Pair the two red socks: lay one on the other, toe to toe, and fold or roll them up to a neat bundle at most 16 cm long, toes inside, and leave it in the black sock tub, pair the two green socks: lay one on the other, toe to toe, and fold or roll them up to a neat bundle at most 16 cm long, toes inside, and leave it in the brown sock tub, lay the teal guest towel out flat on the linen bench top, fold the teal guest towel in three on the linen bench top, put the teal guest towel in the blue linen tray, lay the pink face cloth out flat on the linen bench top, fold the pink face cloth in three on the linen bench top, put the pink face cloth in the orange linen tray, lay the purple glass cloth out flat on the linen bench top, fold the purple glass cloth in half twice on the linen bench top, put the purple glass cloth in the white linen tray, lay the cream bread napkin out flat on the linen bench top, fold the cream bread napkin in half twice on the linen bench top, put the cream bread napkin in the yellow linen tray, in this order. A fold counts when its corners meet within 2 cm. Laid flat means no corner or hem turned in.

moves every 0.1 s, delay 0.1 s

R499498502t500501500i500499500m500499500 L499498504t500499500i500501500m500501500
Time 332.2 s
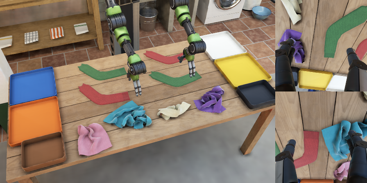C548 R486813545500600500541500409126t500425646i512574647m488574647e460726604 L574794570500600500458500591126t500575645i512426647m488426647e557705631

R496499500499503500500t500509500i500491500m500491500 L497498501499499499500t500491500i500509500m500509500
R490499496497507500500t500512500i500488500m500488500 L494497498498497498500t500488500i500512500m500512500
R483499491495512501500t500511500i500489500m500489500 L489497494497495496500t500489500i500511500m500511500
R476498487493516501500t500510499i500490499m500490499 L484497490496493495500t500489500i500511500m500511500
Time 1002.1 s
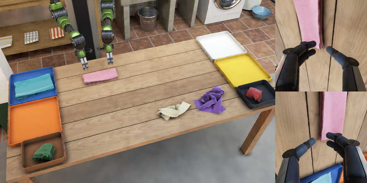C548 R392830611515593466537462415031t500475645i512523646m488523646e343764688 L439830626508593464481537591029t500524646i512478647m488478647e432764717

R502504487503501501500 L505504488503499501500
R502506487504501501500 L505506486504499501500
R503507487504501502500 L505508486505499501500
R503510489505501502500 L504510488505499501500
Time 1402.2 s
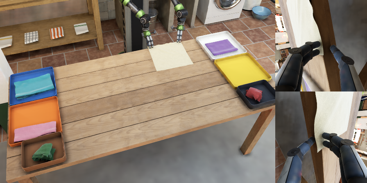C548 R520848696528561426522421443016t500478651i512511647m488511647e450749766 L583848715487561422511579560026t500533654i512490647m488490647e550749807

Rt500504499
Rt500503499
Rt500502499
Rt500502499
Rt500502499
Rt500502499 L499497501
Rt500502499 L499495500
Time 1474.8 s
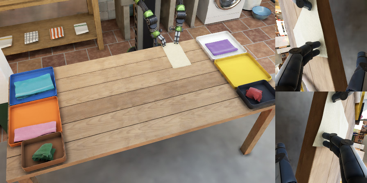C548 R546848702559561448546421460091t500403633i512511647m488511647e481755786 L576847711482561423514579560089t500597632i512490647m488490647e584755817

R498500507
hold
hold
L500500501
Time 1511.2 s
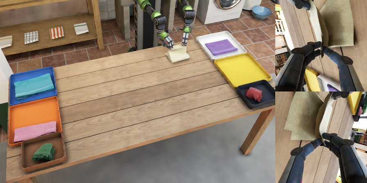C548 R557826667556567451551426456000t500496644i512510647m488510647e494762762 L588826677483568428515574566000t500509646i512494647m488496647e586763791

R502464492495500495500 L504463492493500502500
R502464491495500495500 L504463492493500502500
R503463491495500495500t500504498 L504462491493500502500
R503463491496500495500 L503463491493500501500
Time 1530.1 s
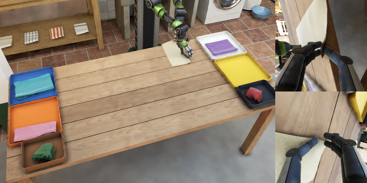C548 R595841657549573452552432449013t500484645i512514646m488514646e523766738 L576843714482562423514579560000t500509646i512494647m488496647e584796832

R496485502
R494484501
R490485499
R487489497
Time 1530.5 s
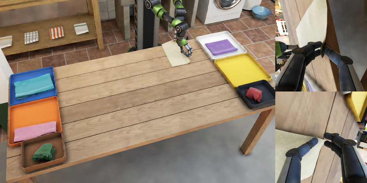C548 R594837657549573452552432449013t500484645i512514646m488514646e522768739 L576843714482562423514579560000t500509646i512494647m488496647e584796832

R487495497
R489500497
R492501498
hold
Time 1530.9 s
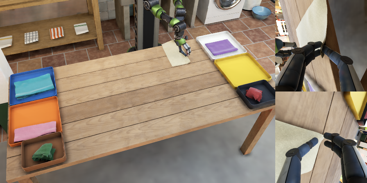C548 R591836656549573452552432449013t500484645i512514646m488514646e519770740 L576843714482562423514579560000t500509646i512494647m488496647e584796832

hold
hold
hold
R500504501
R501508502
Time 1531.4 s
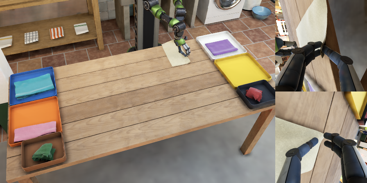C548 R590836655549573452552432449013t500484645i512514646m488514646e519771740 L576843714482562423514579560000t500509646i512494647m488496647e584796832

R501511502
R501510502
R501508501
R502506501
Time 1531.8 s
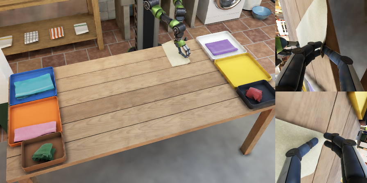C548 R591840656549573452552432449013t500484645i512514646m488514646e519770739 L576843714482562423514579560000t500509646i512494647m488496647e584796832

R503504502
R504502502
R506501503
R507501504
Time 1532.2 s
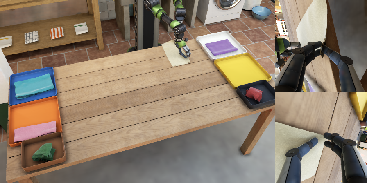C548 R592841656549573452552432449013t500484645i512514646m488514646e520769739 L576843714482562423514579560000t500509646i512494647m488496647e584796832

R508500504
R509499504
R509499504
R509499504
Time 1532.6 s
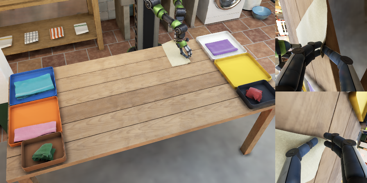C548 R595841657549573452552432449013t500484645i512514646m488514646e522767738 L576843714482562423514579560000t500509646i512494647m488496647e584796832

R507500504
R506499504
R504499503
hold
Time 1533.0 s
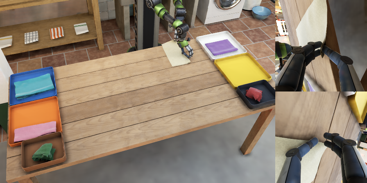C548 R597842658549573452552432449013t500484645i512514646m488514646e524765738 L576843714482562423514579560000t500509646i512494647m488496647e584796832

hold
hold
hold
R499494501
R499489501
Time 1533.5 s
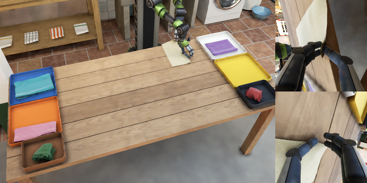C548 R598842658549573452552432449013t500484645i512514646m488514646e525765738 L576843714482562423514579560000t500509646i512494647m488496647e584796832

R496486500
R492486499
R488490497
R485495496
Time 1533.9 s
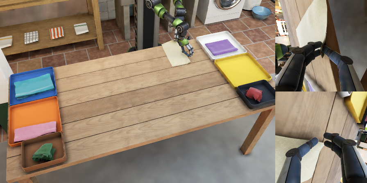C548 R597838658549573452552432449013t500484645i512514646m488514646e523767739 L576843714482562423514579560000t500509646i512494647m488496647e584796832

R485500496
R487505497
R491509499
R495510500
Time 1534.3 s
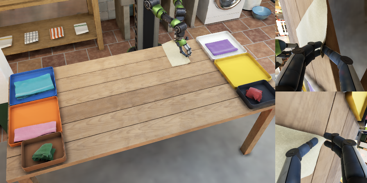C548 R592838656549573453552432449013t500484645i512514646m488514646e521769739 L576843714482562423514579560000t500509646i512494647m488496647e584796832

R498509500
R499507501
R501504501
R501503502
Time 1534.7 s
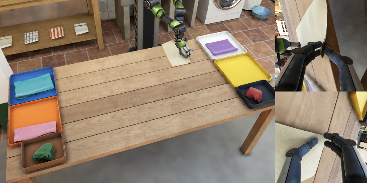C548 R592841656549573452552432449013t500484645i512514646m488514646e520769739 L576843714482562423514579560000t500509646i512494647m488496647e584796832

R503501502
R505500503
R507499503
R508499503
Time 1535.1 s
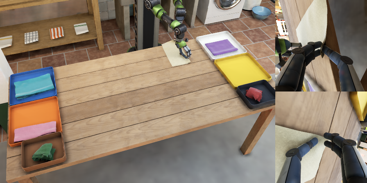C548 R593842656549573452552432449013t500484645i512514646m488514646e521768738 L576843714482562423514579560000t500509646i512494647m488496647e584796832

R508499503
R507499504
R505499504
R504499503
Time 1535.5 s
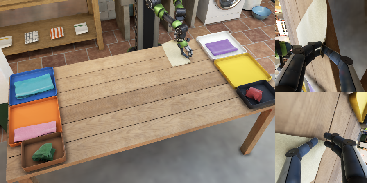C548 R596842657549573452552432449013t500484645i512514646m488514646e523766738 L576843714482562423514579560000t500509646i512494647m488496647e584796832

hold
R501499501
hold
hold
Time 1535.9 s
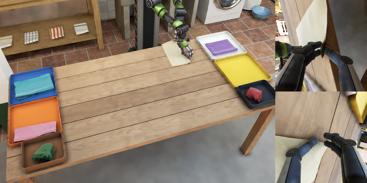C548 R597842657549573452552432449013t500484645i512514646m488514646e524765738 L576843714482562423514579560000t500509646i512494647m488496647e584796832

hold
R499489501t500491500i500509500m500509500
R497479501499500499500t500483500i500517500m500517500
R489472506498500498500t500482500i500518500m500519500
R479470511496500497500i500513500
